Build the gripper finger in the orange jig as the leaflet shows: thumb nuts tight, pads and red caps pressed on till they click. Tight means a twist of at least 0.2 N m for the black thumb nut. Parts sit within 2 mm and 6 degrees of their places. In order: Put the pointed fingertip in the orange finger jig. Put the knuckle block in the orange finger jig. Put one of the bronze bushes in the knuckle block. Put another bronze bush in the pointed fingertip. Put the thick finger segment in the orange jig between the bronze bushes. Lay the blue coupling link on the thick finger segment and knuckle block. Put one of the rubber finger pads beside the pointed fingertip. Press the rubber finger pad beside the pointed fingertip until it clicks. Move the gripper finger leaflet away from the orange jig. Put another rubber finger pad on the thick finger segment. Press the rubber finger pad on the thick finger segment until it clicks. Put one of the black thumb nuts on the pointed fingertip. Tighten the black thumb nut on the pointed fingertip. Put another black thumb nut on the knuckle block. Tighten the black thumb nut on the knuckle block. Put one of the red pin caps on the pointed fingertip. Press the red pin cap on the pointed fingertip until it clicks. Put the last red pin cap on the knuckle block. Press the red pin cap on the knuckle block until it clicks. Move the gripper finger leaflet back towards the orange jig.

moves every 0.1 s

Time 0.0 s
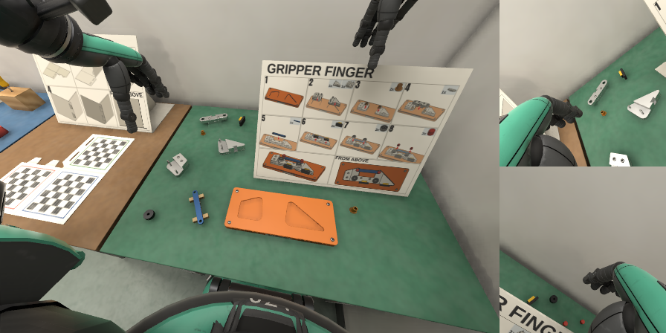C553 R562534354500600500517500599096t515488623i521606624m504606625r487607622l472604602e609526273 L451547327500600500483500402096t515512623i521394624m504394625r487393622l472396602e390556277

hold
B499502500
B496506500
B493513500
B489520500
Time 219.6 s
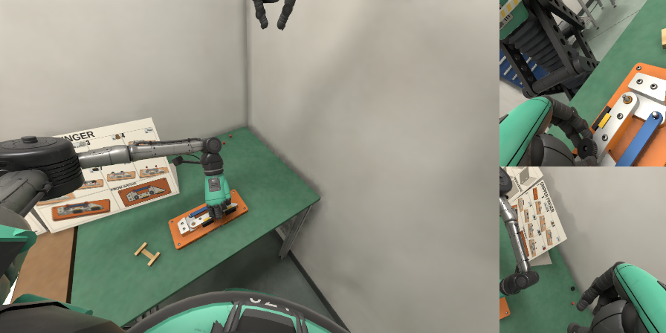C547 R513508354500600500409500542007t516531625i515563625m507543574r490540566l478539559e578502288 L474628325501600500493500600015t515467623i523436625m506438624r490457556l478458551e413552305

L500501500500560502500t501490497i500506499m500504499e534493519
L500501500500558502500t501492498i500506499m500503499
Rt499500500 L500501500501553501500t501493498i500505499
L499501500501544501500t500496499m500501500
L499501500501530501500t500498499i500504499m500499500
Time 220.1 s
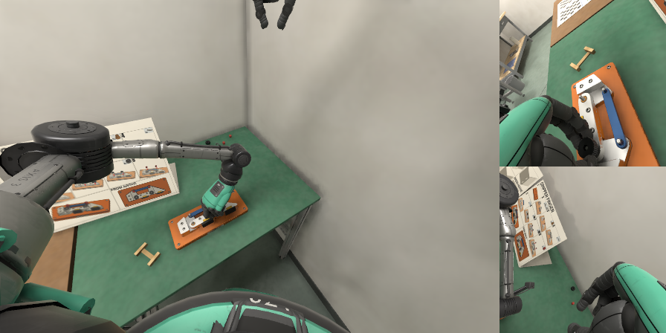C546 R513508354500600500409500542007t515531625i515563625m507543574r490540566l478539559e578502288 L474628325501600500576500565015t515468623i524436625m506439624r490457556l478458551e424549312

L500501501501517501500t500498500i500503500m501499501r500500501l500500501
L500501502501508501500t500498500m501499501r500501502l500501502e504496502
Lr500501503l501501503
Lt500498500i499503499r500501503
Lt501499500i499502499r500501503l501501502
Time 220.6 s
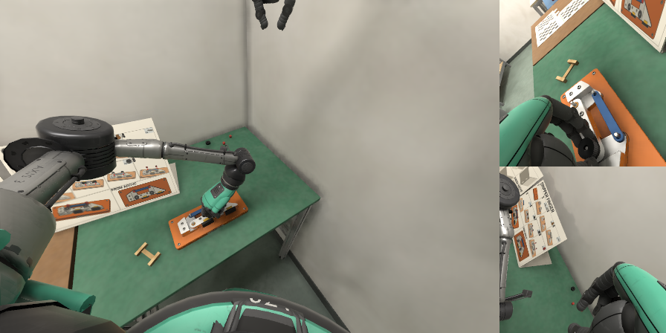C546 R513508354500600500409500542007t515531625i515563625m507543574r490540566l478539559e578502288 L474628325500600500586500552019t515470624i524435626m506437625r490458559l479459553e426548313

Lm500501500r500501503l500501502
L499501501500498500500t501499500i500501500r500500501l500500501
L499500501500494500500t500499500i500501500m500501500r500499498l500499499
L500499501501485500500t500501500i500499500m500499500r500500498
L500499501501472501500t500502500m500498500r500500499
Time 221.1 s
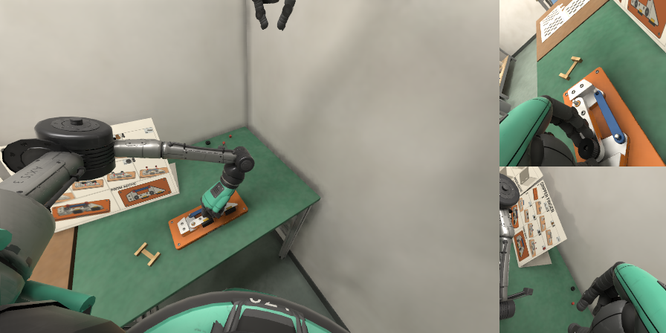C547 R513508354500600500409500542007t515531625i515563625m507543574r490540566l478539559e578502288 L474628325500600500581500559021t514471625i524434626m506436626r490458559l479459554e425549312

L499499501500459500500t500502500i500498500m500498500
L499499501500449500500t500503500i500497500m500498500e482505492
L499500500500443500500t500503500i500497500m500497500
L499500500500441500500r500500501l500501501
L499500500500441500500t501501500r500501503e464502479
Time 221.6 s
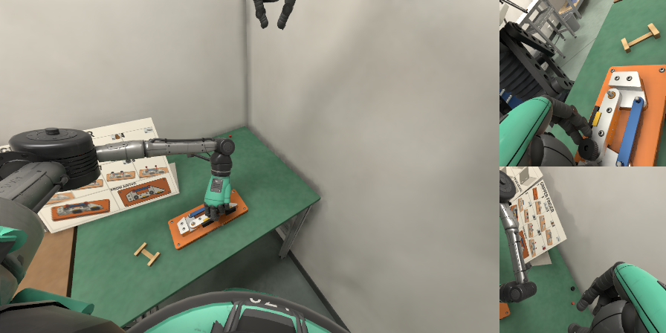C547 R513508354500600500409500542007t515531625i515563625m507543574r490540566l478539559e578502288 L474627325499600500508500600029t514475625i524431626m506432626r490459560l479459554e416551307

L498500500500441500500l500500502
L499499499500440499500r500501503l500500503e459495472
L498500499501440499500i500501500
L499500499501441499500r500500502
L499500498500441499500r500500502l500500502
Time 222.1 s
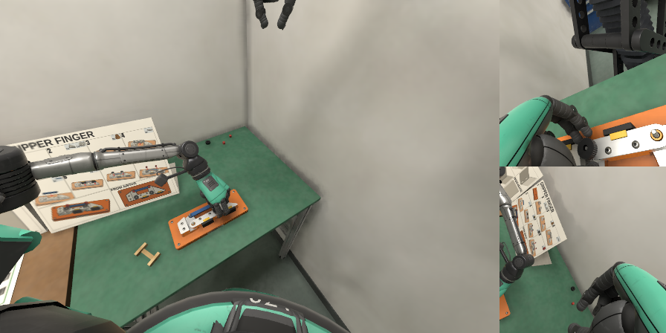C547 R513508354500600500409500542007t515531625i515563625m507543574r490540566l478539559e578502288 L474628325499600500418499558029t515475624i524431626m506431626r490460564l478460557e397550293

L500499499500444499500r500500502e470487467
L500500500501450500500
L501500500501456500500l501501501
L501500499501459500500
L501500498500462499500
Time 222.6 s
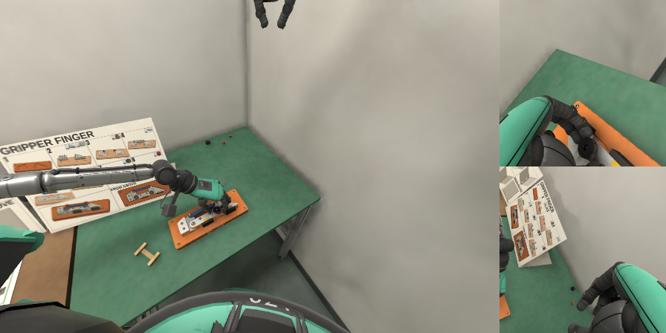C547 R513508354500600500409500542007t515531625i515563625m507543574r490540566l478539559e578502288 L473628325499600499403499477029t515475624i524431626m506431626r490460566l479461559e386545280

L501500498500464499500m500499500e492504485
L500500498500464500500
L500500499500462500500m500499499
L501500501501465500500t500495500i500505500m500505500
L501501501501476500500t500496499i499503499m500503499
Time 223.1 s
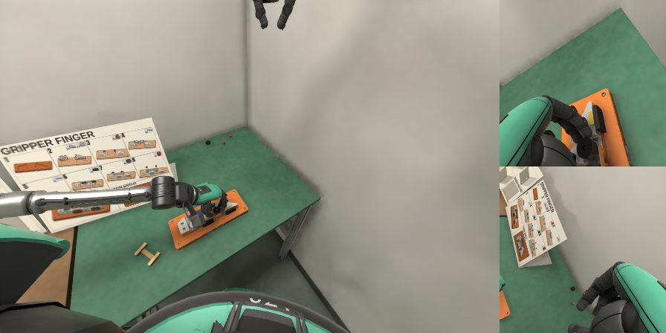C547 R513508354500600500409500542007t515531625i515563625m507543574r490540566l478539559e578502288 L474628324501600499435500424027t515474625i524432626m506431625r490460566l479461560e384548276

L501501501501487500500t501491498i499505499m500504499r500500497l500500498
L500501500t501491498i499504499m500504499
L500501500500500500500r500500497l501500497
L500501500500504500500r500500497
L499501500500511501500i500504499m500503499r500500497l501499497
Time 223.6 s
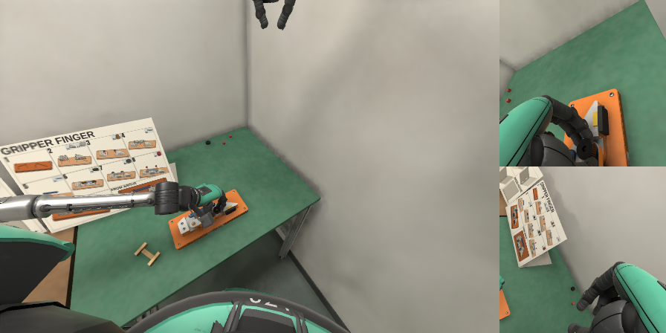C547 R513508354500600500409500542007t515531625i515563625m507543574r490540566l478539559e578502288 L474628325501600500443500418020t515470624i524435625m506435625r490460563l479461557e385549276

L499502500500524501500r500500497
L500503500499534501500r500500497l500500498
L500502500499537500500m500503499r500499497l500500498
L499502500500536499500i499504499l500500498
L499502500500535499500
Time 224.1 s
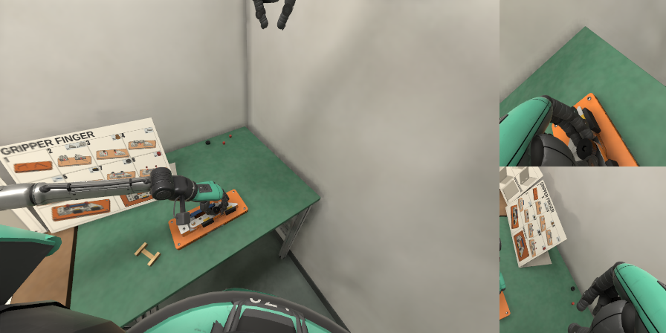C547 R513508354500600500409500542007t515531625i515563625m506543574r490540566l479539559e578502288 L474628325499600499409499457017t517468624i524435625m506436624r491459558l479460553e385546278

L499502501500537500500t498495499i499505499r499499499l500499499
L500502501500541500500l500499499
L500502501500544499500t497495499r499499499
L500502501499550499500r500499499l500499499e522510528
L501502501499555500500
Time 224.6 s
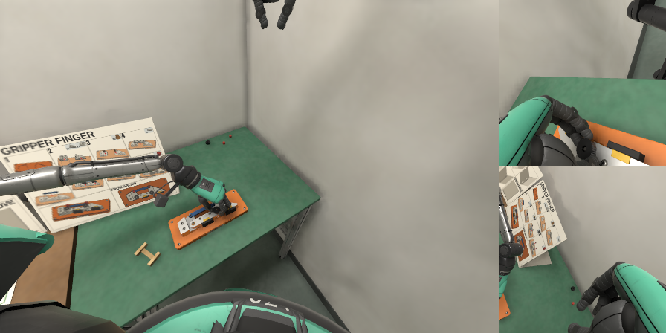C546 R513508354500600500409500542007t515531625i515563625m506543574r490540566l479539559e578502288 L473628325499600500402499518019t517469624i524435625m506435625r490458556l479459552e391549287

L501502501499559500500
L501501501499560499500r500499500e539509535
L501500501500560500500m500502500
L501500500500560500500i500503499r500500501
L501501500500560501500t497495498l500500501e540499527
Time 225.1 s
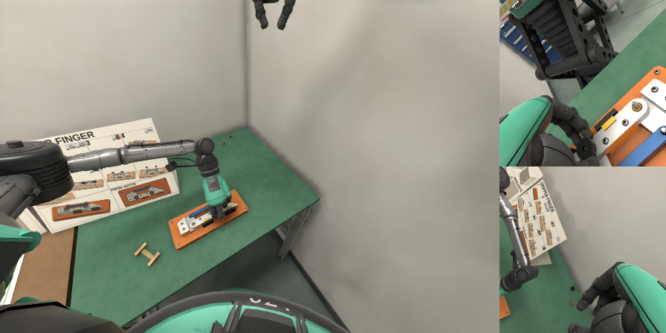C547 R513508354500600500409500542007t515531625i515563625m506543574r490540566l479539559e578502288 L474628325500600500473500596019t518470624i524435625m506436625r490457556l479458551e409553303

L500501500500560501500t496495498m500501499
L500501500500561501500t497494499m500502500r500500501e534492520
L497501501500559501500t500495499i500508499m500501500
L495501502500554502500t500494499i501510498
L492502504501545502500m500501499r500500499
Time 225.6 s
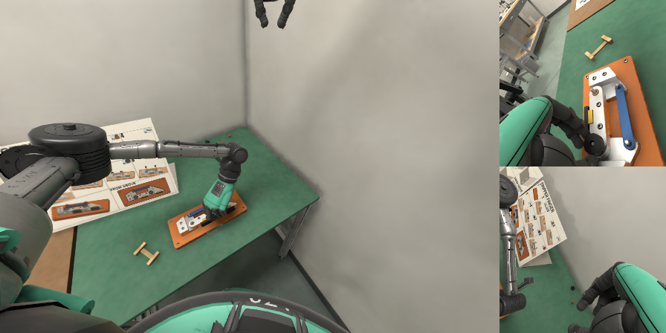C546 R513508354500600500409500542007t515531625i515563625m506543574r490540566l479539559e577502289 L475628324501600499565500576016t516466623i520431626m506438624r490457557l479458552e423550312

L492502508502531502500t499505501i503506499m500498501r500502505l500502504
L492503510502518501500t499508502i504505499
L492503512502509501500t500507501i505504499l500501504
Li506504499r500500502
Lr500500502l500500502
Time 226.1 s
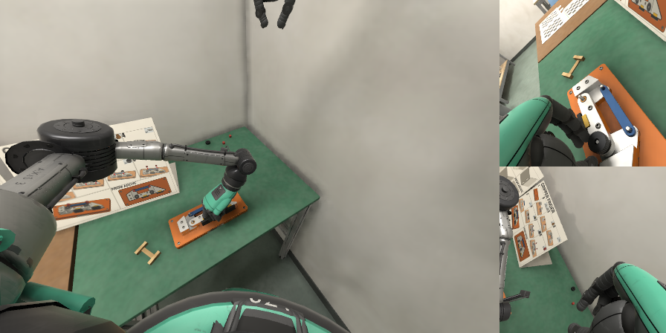C546 R513508354500600500409500542007t515531625i515563625m506543574r490540566l479539559e577502289 L476627323500600498585501553018t516469624i519436625m506437625r490459562l478460557e425549313

Lt499502501i507503500r500500502
L492504514t498502501r500500502l500500502
L493504513t498503501i507503500r500500502
L494504511
L496503508t498503501i507503499l501501501
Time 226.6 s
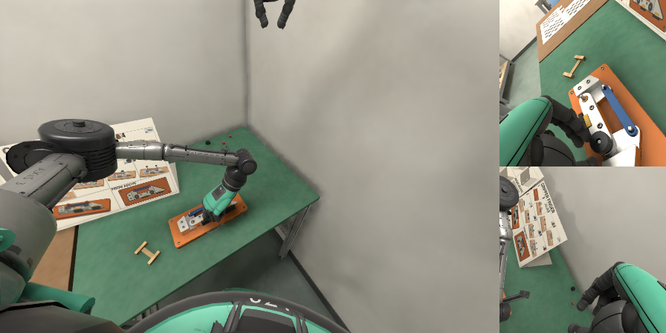C546 R513507354500600500409500542007t515531625i515563625m506543574r490540566l479539559e577502289 L476627322500600498585501553018t516470624i521437625m506436625r490459566l478460559e425550314

L498502505e502496501
L499502505t498508501i508496500m500494500
Lt498513500i507490500m500491500
Lt500510499i507488500
Lt501508499i506487501
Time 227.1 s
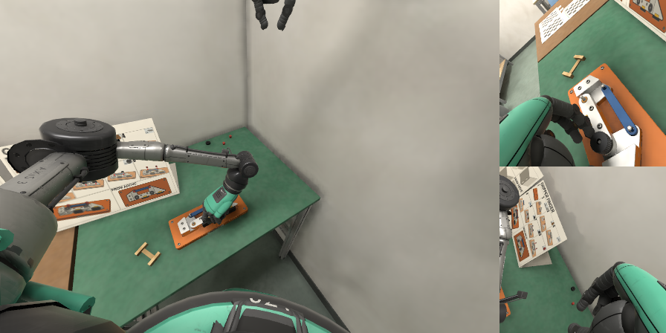C546 R513508354500600500409500542007t515531625i515563625m506543574r490540566l479539559e578502289 L477628321500600500585500553031t511478625i528433624m506430625r490459566l479461560e426549313

Lt505505500i496496501
Lt508505501i493500501
L499500503t509505501
L497500506t511505501i495502500
L496500509t513504501i495503499
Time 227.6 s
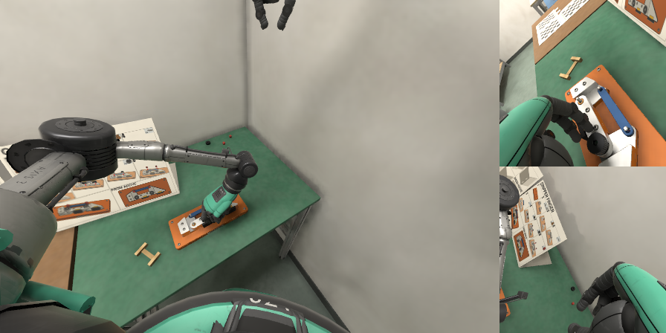C546 R513508354500600500409500542007t515531625i515563625m506543574r490540566l479539559e578502288 L476628322500600500586500551037t507479623i527425626m505428625r490459566l479461560e426549313

L494500511t515504501i495503499
L494501511t517504501i496504499m502499500
Lt519503502i495504500
Lt521502502i495504500m503498501
Lt523502501i495505499m504498501
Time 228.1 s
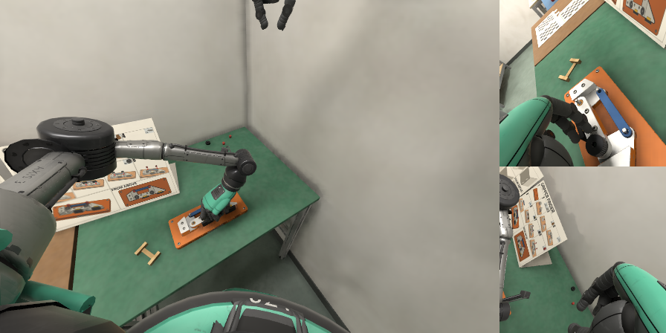C546 R513508354500600500409500542007t515531625i515563625m506543574r490540566l479539559e578502289 L475628324500600499586500550038t506480624i526426626m503428625r490459566l479461560e426549313

Lt525502501i495505499
Lt526502501i494506499m505498501
L497501507t528501500
L498501504i494507499m506497501
L499500503t528501499i493507498
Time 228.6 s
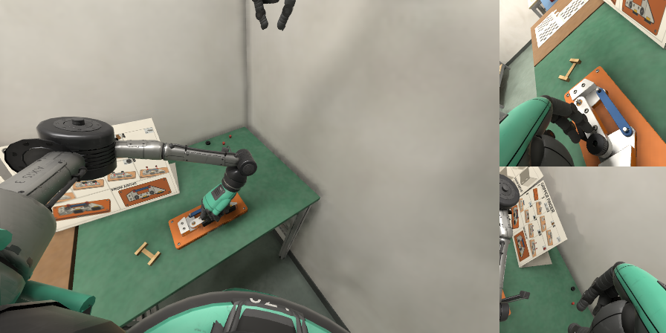C546 R513508354500600500409500542007t515531625i515563625m506543574r490540566l479539559e578502289 L476627323500600499587500550037t507479624i526425626m504428625r490459566l479461560e426549313

L499499502t528500499i493508498m506498501e501494502
L499496502t528499499i493509498m506498501
L498493504t518498501i494507499m505500501
L496493508t507495500i499502500m500501500l500500499
L494496510t504492499i500502499m499503499r500500497l500500498
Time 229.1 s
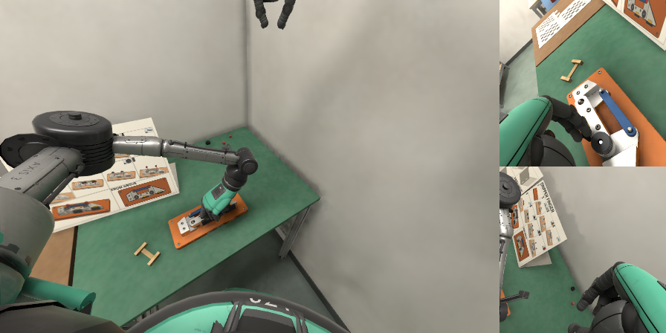C546 R513508354500600500409500542007t515531625i515563625m506543574r490540566l479539559e578502288 L476625322500600500587500550036t512480624i523430625m507429625r490459566l479461560e426546313

L494498510501494500500t504489498i500504499m499504499l501500497
L494500510501489501500m500505499r500500497
L494502508501477501500t507490499r500500497l501499497
L495504506501464501500r500500497
L495505504500451500500t510500502i500497501m500499501r500501503l500500502e485507493
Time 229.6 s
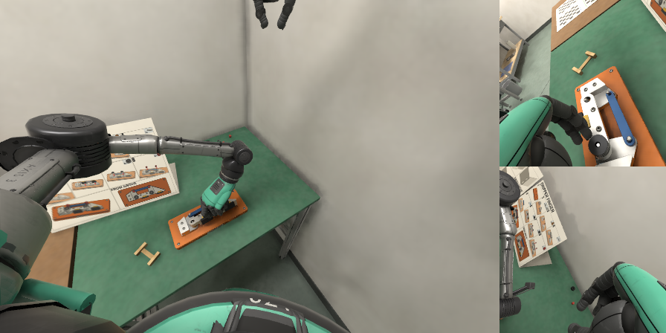C546 R513508354500600500409500542007t515531625i515563625m506543574r490540566l479539559e578502288 L475624325500600500574500567028t502475622i523433624m506432624r490459562l479461556e423547312

L494505504500443501500t514502503m500497501r500501503l500501503e479506490
L493505505500439501500t520505504r500501503e472505486
L492506505500438501500t526508505i501495501r500500502l500500502e466505481
L490507505500437501500t529512506e461503476
L488509505499438502500t532517506i500499500e459501472
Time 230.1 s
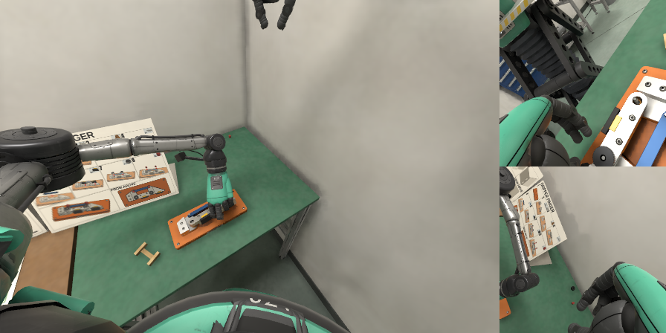C546 R513508354500600500409500542007t515531625i515563625m506543574r490540566l479539559e577502289 L476624325501600500489500599016t496461618i524430625m506430625r490461565l479461559e409549305

L491508504499444500500t517515503r500499501e463499472
L498503501499454499500t499503500e469496475
L501500499500468499500t492498500
L503500498500482500500t493497500
L502500499500492500500
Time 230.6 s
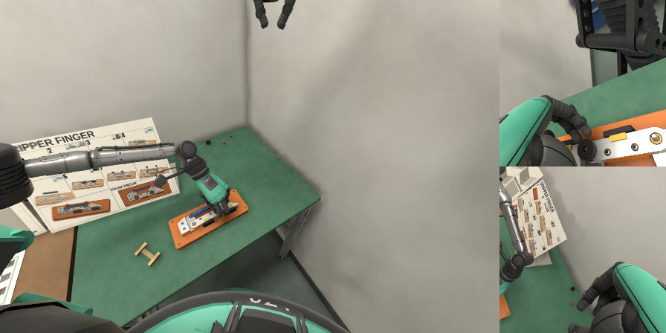C547 R513508354500600500409500542007t515531625i515563625m506543574r490540566l479539559e578502288 L474627325499600499421500561033t517477625i524430625m506430625r490460566l479461559e397548295

hold
hold
hold
hold
Lt499499500i500501500m500501500
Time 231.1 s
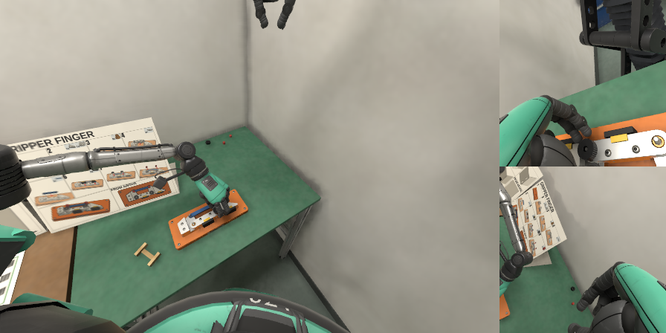C547 R513508354500600500409500542007t515531625i515563625m506543574r490540566l479539559e578502288 L474627325500600499420500560032t516477625i524430625m506430625r490460566l479461559e397548294

hold
L500499500
L500499500
hold
L500500500
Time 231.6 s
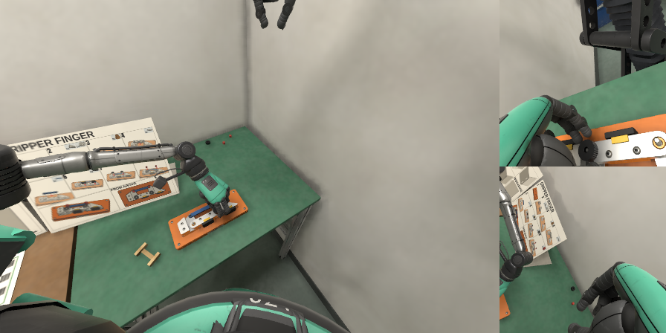C547 R513508354500600500409500542007t515531625i515563625m506543574r490540566l479539559e578502288 L474627325500600499420500560030t515476625i524431625m506431625r490460566l479461559e397548294

L500501500
L500502500t500496500i500503500m500503500
Lt500494500i500508500m500505500
Lt500494500i500505500m500505500
Lt500494500i500505500m500505500
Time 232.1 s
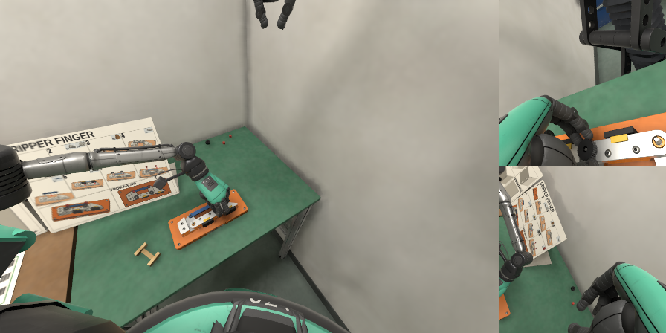C547 R513508354500600500409500542007t515531625i515563625m506543574r490540566l479539559e578502288 L474628325500600499420500560022t515471625i524435626m506434626r490460566l479461559e397548294

L500500500501502500500t500498499i500502499m500501499
L500501500501510500500t501486496i499508498m500506498r500500498l500500499
L500502500500519500500t503475491i498513496m500511495r500500497l500500497
L500501500499524500500t503468486i497516494m499515493
L500501500500523500500i497517494m499514494r500500497l501500497
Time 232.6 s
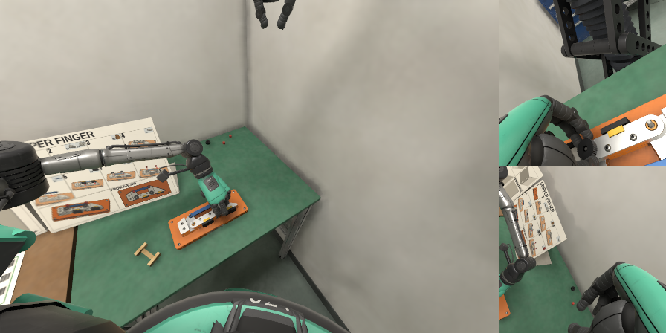C547 R513508354500600500409500542007t515531625i515563625m506543574r490540566l479539559e578502288 L474628325500600500437500578017t517469624i523436625m506437624r491460563l479461557e401550297

L500501500500516500500t501468487i498518494r500500497l501499498
Lt500469487l501499498
Lt498469487r499500497l500500498
Lt498470487m500512495l500500498
Lt497472488i496516494m500511495r500500497l500500498
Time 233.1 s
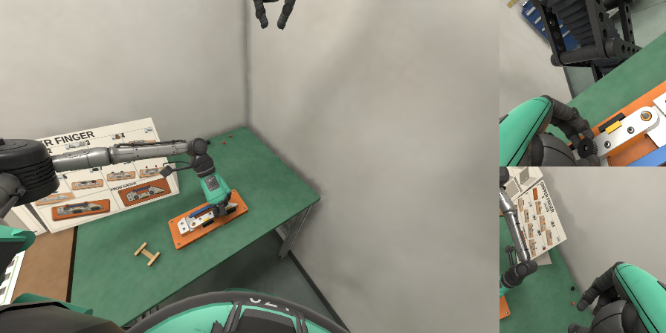C547 R513508354500600500409500542007t515531625i515563625m506543574r490540566l479539559e578502288 L474628325500600500445500584016t519469624i525436626m505438624r490460559l479460553e404550299

L500501499500502500500t496474490m501510496r500499497l500499498
L499501499500504500500i497515495
L499501499500506500500l500499499
L499501499500508500500t496474490m500510496r500499499l500499499
L499501499500508501500t496475490
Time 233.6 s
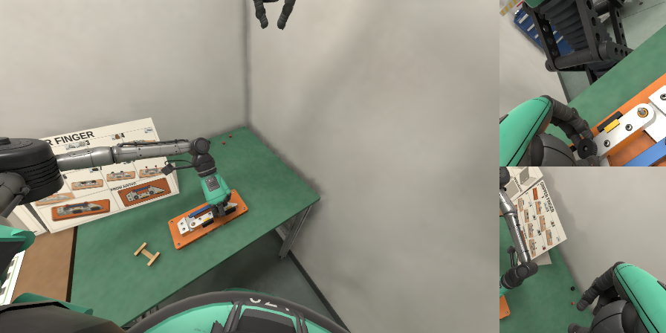C547 R513508354500600500409500542007t515531625i515563625m506543574r490540566l479539559e578502288 L474628325500600500453500588017t518469624i524436626m506438625r490459557l478459551e405550300

L498501499500508500500
L498501499500508500500t495475490m500509496r499498499
L498501499500508500500e505497504
L498501499500508501500
L498501499500508501500
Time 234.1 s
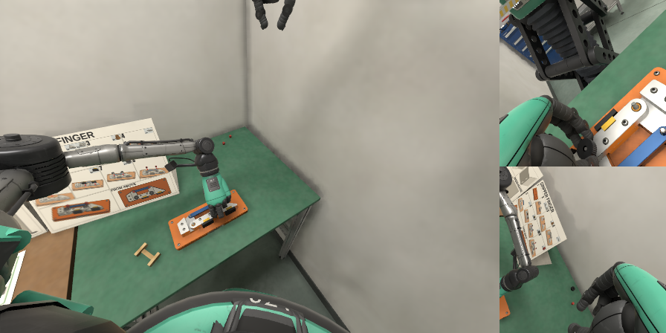C547 R513508354500600500409500542007t515531625i515563625m506543574r490540566l479539559e578502288 L473628325500600500464500593017t517469624i524436626m506437625r490457556l478458551e407550302

L497501499500508500500t495474490m500511496
L497501499500508500500
L497501499500508500500
L498501499500509501500
L498501499500509501500
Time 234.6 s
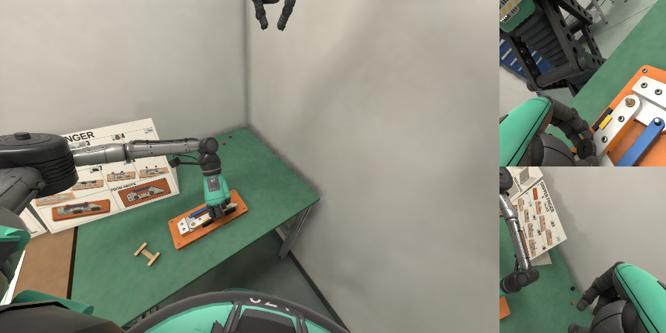C547 R513509354500600500409500542007t515531625i515563625m506543574r490540566l479539559e578502288 L473628325500600500477500597017t516469624i524436626m505437625r490457556l478458551e409550304

L497501499500508501500
L497501499500506500500t494475490
L497501499500504500500
hold
hold
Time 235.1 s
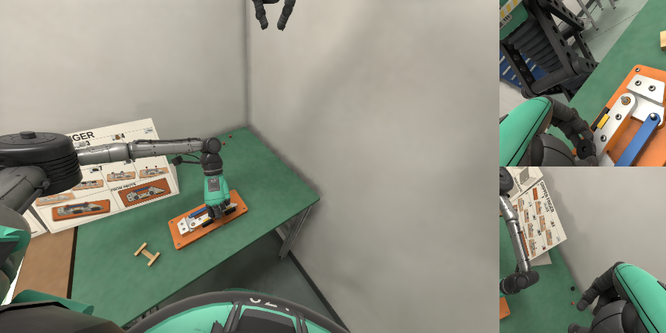C547 R513508354500600500409500542007t515531625i515563625m506543574r490540566l479539559e578502288 L473628325500600500483500599017t516469624i524437625m505437625r490457556l478458551e411551305

L500501500500496501500
L501501500500492501500t496481494i499510497m501508497
L501501500500493500500t498494498i499504499m500503499
Lt500501500i499499500m500499500
Lt500501500i499498500
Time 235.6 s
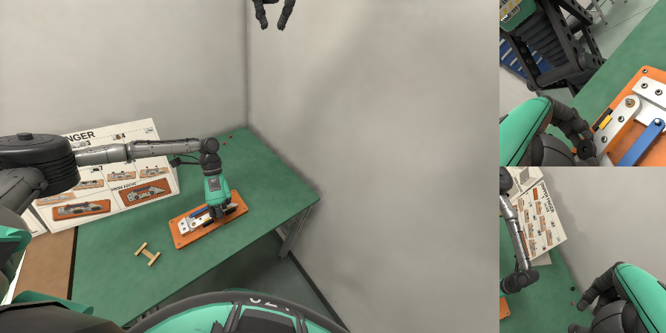C546 R513508354500600500409500542007t515531625i515563625m506543574r490540566l479539559e578502288 L474628325500600500475500597020t517471625i524436626m505436625r490457556l478458551e410551304

Lt500501500i500498500m500498500
Lt500502500i500498500m500498500
Lt499506500i500494500m500494500r500501501l500501501
Li500493500m501494500r500501502l501503503
Lt499503500m501497500r500502506l501502505
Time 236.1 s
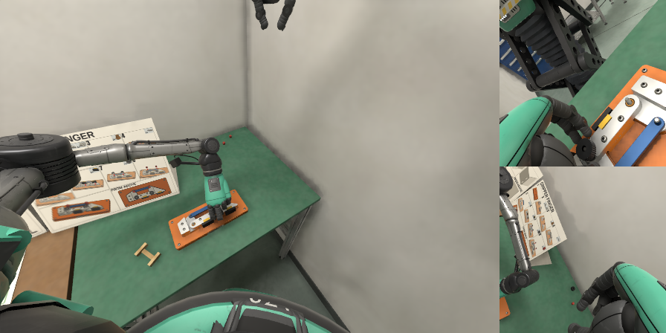C547 R513508354500600500409500542007t515531625i515563625m506543574r490540566l479539559e578502288 L474628325499600500476500597031t516476625i524430625m505430625r490458557l478460552e410551304

Li500499500l500501506
L501498500i500501500r500501503
L501493500r500500502l500500503
L500488500i500501500r500500502
L500485500l501500502
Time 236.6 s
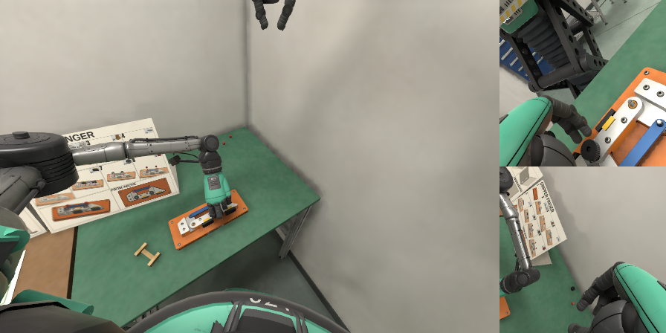C547 R513508354500600500409500542007t515531625i515563625m506543574r490540566l479539559e578502288 L474625325500600500475500597032t516477625i524430625m506430625r490459563l478461559e410550304

L499486499m501500500r500500502
L500491500r500500502
L500496500
Lr500501501
hold
hold
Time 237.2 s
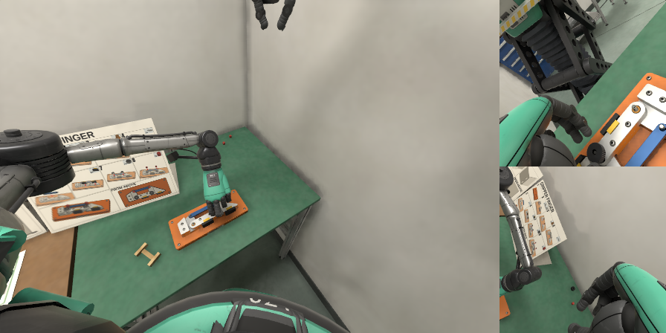C547 R513508354500600500409500542007t515531625i515563625m506543574r490540566l479539559e578502288 L474622325500600500475500597032t516477625i524430625m507430625r490460566l479461560e409549304

R491500501
R483500503
R478500504
R479500504 L499500500
R480500503
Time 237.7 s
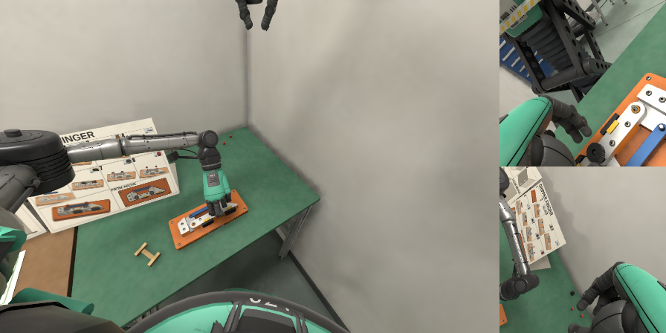C547 R505509356500600499409500542007t515531625i515563625m506543574r490540566l479539559e572501289 L474622325500600500475500597032t516477625i524430625m507430625r490460566l479461560e409549304

R482499503
R482499502
R481499502
R480500503
R481500503
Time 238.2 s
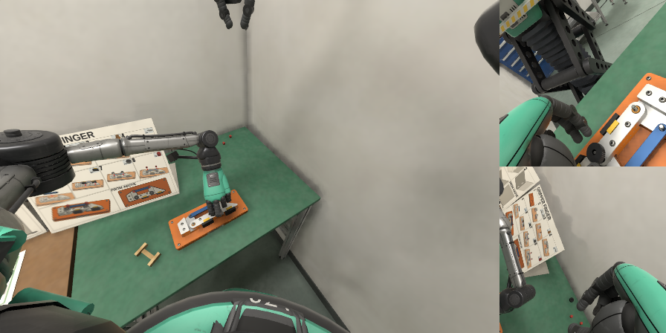C546 R495509358500600500409500542007t515531625i515563625m506543574r490540566l479539559e562500290 L474622325500600500475500597032t516477625i524430625m507430625r490460566l479461560e409549304

R488500502
hold
hold
hold
hold
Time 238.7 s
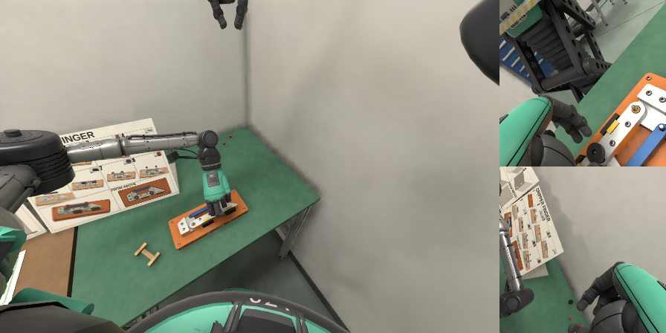C546 R493509358500600500409500542007t515531625i515563625m506543574r490540566l479539559e559499290 L474622325500600500475500597032t516477625i524430625m507430625r490460566l479461560e409549304

B500500499
B501500490
B503500473
B505500454
B507499441
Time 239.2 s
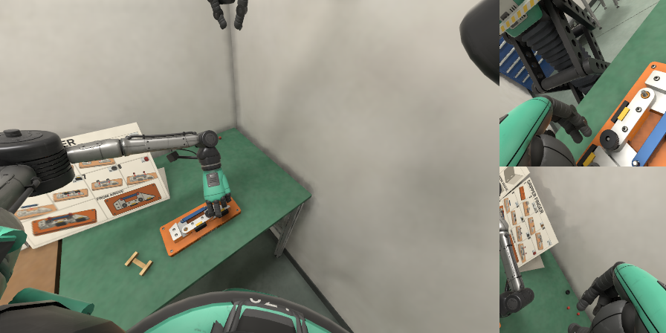C546 R493509358500600500409500542007t515531625i515563625m506543574r490540566l479539559e558499291 L474622325500600500475500597032t516477625i524430625m507430625r490460566l479461560e408549302

B508499435
B508499436
B506500444
B504500459
B502500479
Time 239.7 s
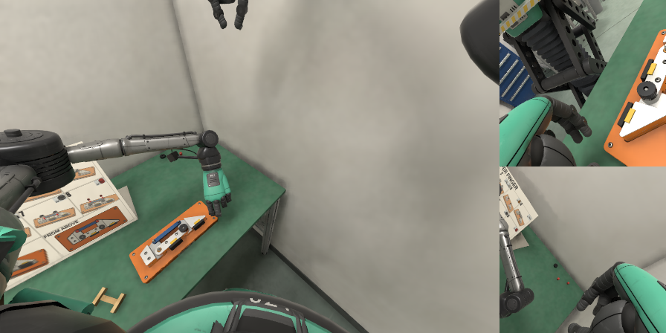C547 R493509358500600500409500542007t515531625i515563625m506543574r490540566l479539559e559499290 L474622325499600500475500597032t516477625i524430625m507430625r490460566l479461560e408549303

hold
hold
hold
hold
hold
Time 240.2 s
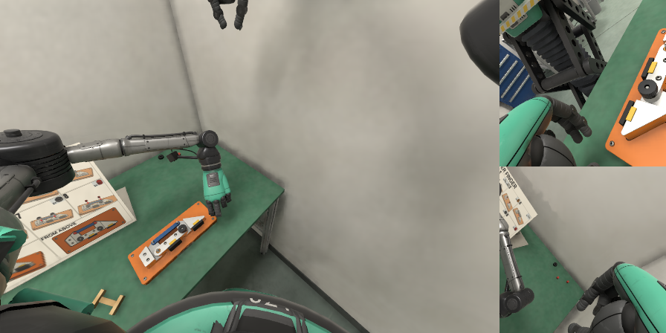C547 R493509358500600500409500542007t515531625i515563625m506543574r490540566l479539559e559499290 L474622325500600500475500597032t516477625i524430625m507430625r490460566l479461560e409549304

hold
hold
hold
R500501500 L500499500
R500504500e501504501 Le499502500
R501509500e501508501 Le497505500
